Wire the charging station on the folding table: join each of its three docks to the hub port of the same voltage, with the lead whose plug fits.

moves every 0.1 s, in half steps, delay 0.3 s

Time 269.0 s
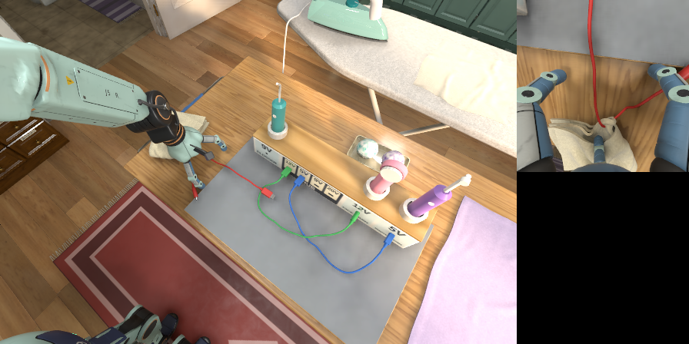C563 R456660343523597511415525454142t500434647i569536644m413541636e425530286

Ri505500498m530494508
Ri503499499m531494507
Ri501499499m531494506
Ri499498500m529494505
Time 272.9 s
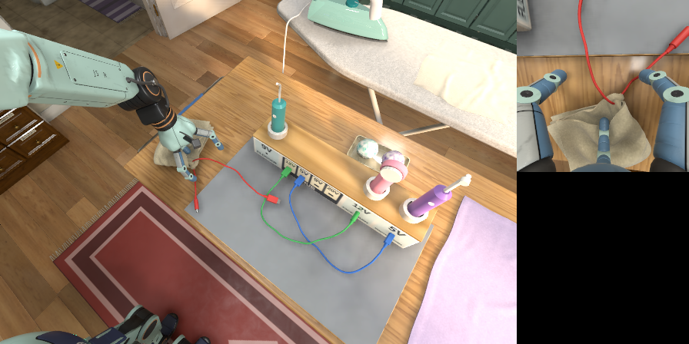C563 R453655343529595490409524465112t500434647i557532646m450532648e419535290

R484508504496518499500m487507498
R490508503m486507498
R496510501498504498500
Rm487506497
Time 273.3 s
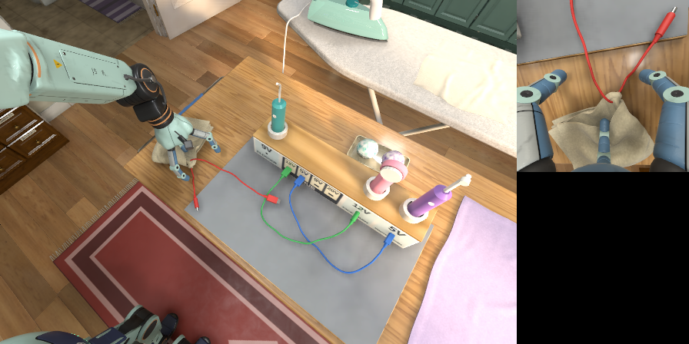C563 R450655343528595486406524478114t500434647i557532646m447534647e418537291

R498510500m487506497
Rm487505497
hold
hold
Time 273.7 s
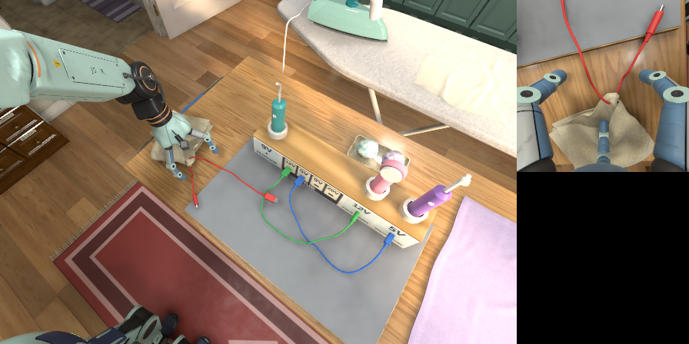C563 R449655343527595485405524481115t500434647i557532646m444534647e418537291

hold
hold
hold
R497508505496494499500m492504499
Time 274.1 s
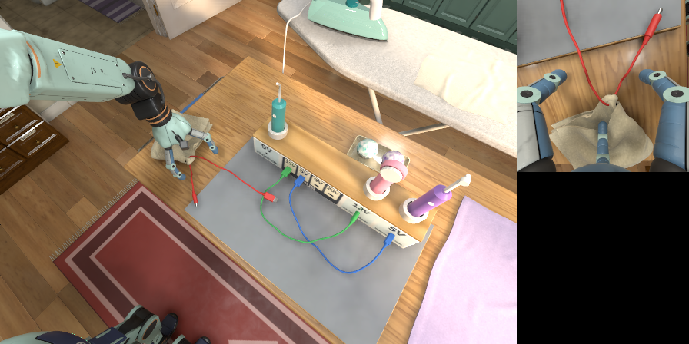C563 R449655343527595485405524481117t500434647i557532646m441534646e418537291

R495508507496486499500
R493508509498482498500m493504499
R491508509498482498500m494506499
R491508507497482496500
R491508507495482497500m495507499
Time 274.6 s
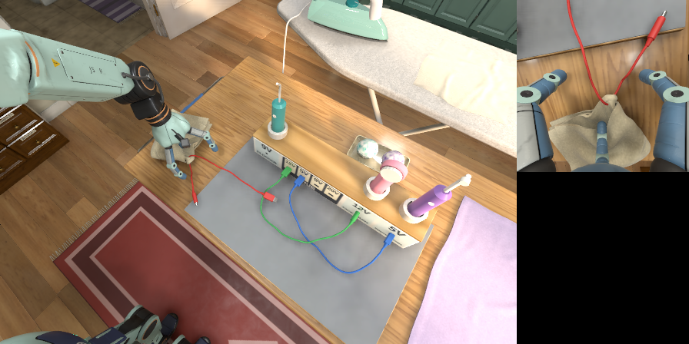C563 R449655345528595487407524473117t500434647i557532646m440531646e417537291

R489508508496482499500m496508499
R489508508498482498500m496509499
R492508503498488498500m496510499
R496508501
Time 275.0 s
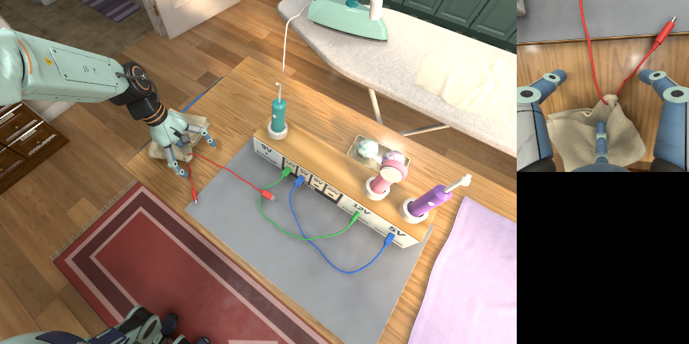C563 R447655347530595491411524461116t500434647i557532646m441530647e416536291

Rm496510498
Rm497510498
Rm497510498
Rm497510499
hold
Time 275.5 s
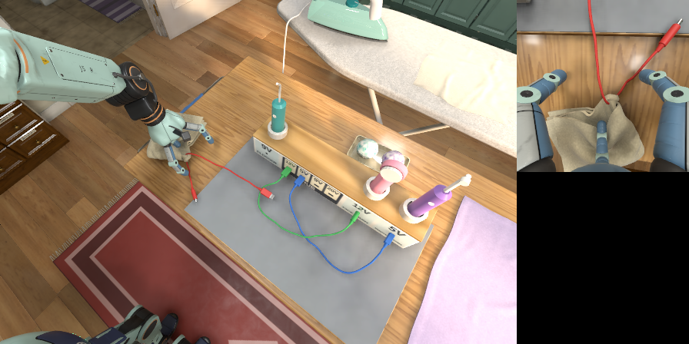C563 R447655348530595493413525457117t500434647i557532646m442533646e416536291

hold
Rm497509499
Rm498509499
R494508499
R492508501
R490506503
R490506503
R492502501
R496498501
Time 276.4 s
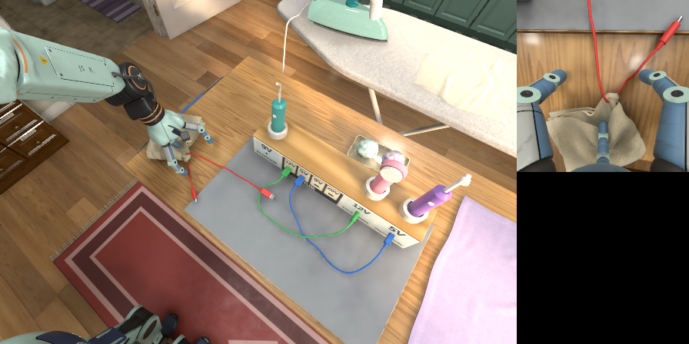C563 R446655348530595493413525457115t500434647i557532646m444534647e415536291

R498496500m494506499
R500492500
R500490500m495502499
R498488500m496501499
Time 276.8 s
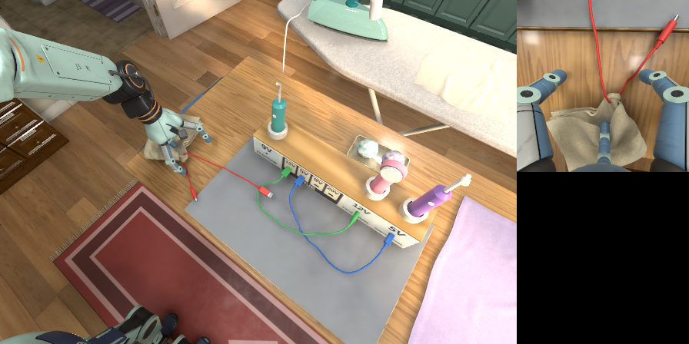C563 R445655348531595492413525457117t500434647i557532646m444538646e414536291

R498482500m497499500
R500476500t500503500i498499500m501496500
R504478497m503494501
R509486493t500504500i496498500m504495500
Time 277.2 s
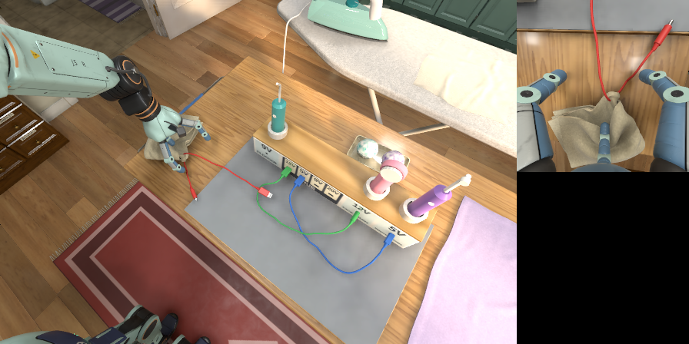C563 R445652348531595492413525456120t500434647i557532646m440539646e414534290

R513490490t500502500m505496500
R513490490i495498500m505497500
R513490490t500501500m505497500
R513490490t500496500i495497500m505497500
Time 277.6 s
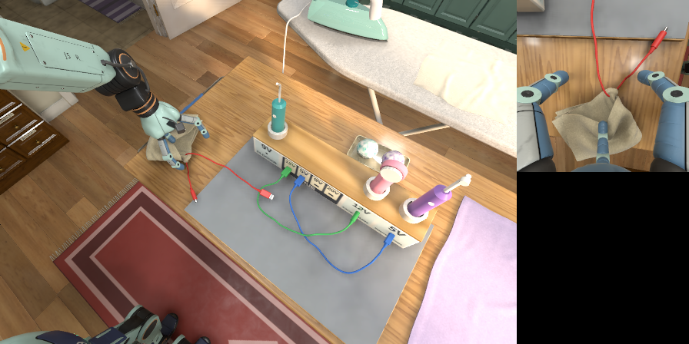C563 R446648347531595492413525456111t500438647i554531646m443533646e415531289

R511490490t500496500m505497500
R511490490t500502500i497498500
R514490488500500502500t500510500i490495500m509494500
R516492485501502504500t500511500i495497500m505497500
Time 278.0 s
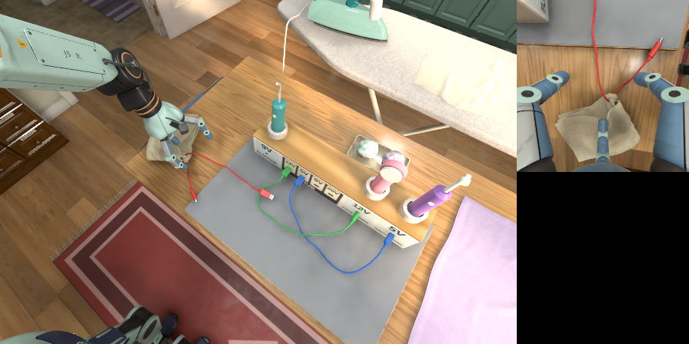C563 R449645345531595492413525456104t500435647i549528646m449529646e416528287

R521494481503502508500t500504500i498499500m502499500
R523496478504502512500t500504500i494496500m506497500
R527496476504504512500t500500499i498499500m503498500
R527496476504504514500t500507500i497498500m505497500
